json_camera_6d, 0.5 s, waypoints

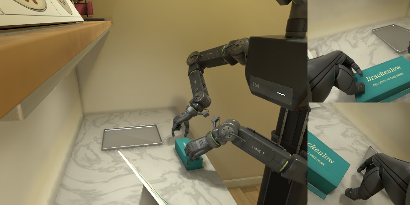R 124 156 1031, -10 95 29, -97 -2 -24, 31, tips 17 9 104, 13 68 105, 5 37 62, -8 34 56, -18 33 50. L 155 208 870, -10 63 77, 97 -12 22, 7, tips 6 -23 103, 14 -50 103, 5 -37 62, -8 -33 56, -18 -33 50. Base. Camera 1408, -2 -93 -37
{"right": {"position": [0.124, 0.156, 1.031], "rotation": [0.227, 0.303, -0.926, -0.969, -0.023, -0.245], "gripper": 0.031, "thumb": [0.017, 0.009, 0.104], "index": [0.013, 0.068, 0.105], "middle": [0.005, 0.037, 0.062], "ring": [-0.008, 0.034, 0.056], "little": [-0.018, 0.033, 0.050]}, "left": {"position": [0.155, 0.208, 0.870], "rotation": [-0.227, -0.772, 0.594, 0.969, -0.118, 0.218], "gripper": 0.007, "thumb": [0.006, -0.023, 0.103], "index": [0.014, -0.050, 0.103], "middle": [0.005, -0.037, 0.062], "ring": [-0.008, -0.033, 0.056], "little": [-0.018, -0.033, 0.050]}, "base": [0.000, 0.000, 0.000]}

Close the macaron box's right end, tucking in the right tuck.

{"right": {"position": [0.117, 0.085, 1.049], "rotation": [0.399, 0.138, -0.907, -0.915, -0.005, -0.403], "gripper": 0.060, "thumb": [0.013, -0.010, 0.103], "index": [0.013, 0.089, 0.104], "middle": [0.005, 0.037, 0.062], "ring": [-0.008, 0.034, 0.056], "little": [-0.017, 0.032, 0.050]}, "left": {"position": [0.171, 0.180, 0.809], "rotation": [-0.105, -0.704, 0.702, 0.986, 0.018, 0.165], "gripper": 0.059, "thumb": [0.013, 0.010, 0.104], "index": [0.013, -0.089, 0.104], "middle": [0.005, -0.037, 0.062], "ring": [-0.008, -0.033, 0.056], "little": [-0.018, -0.033, 0.049]}, "base": [0.000, 0.000, 0.000]}
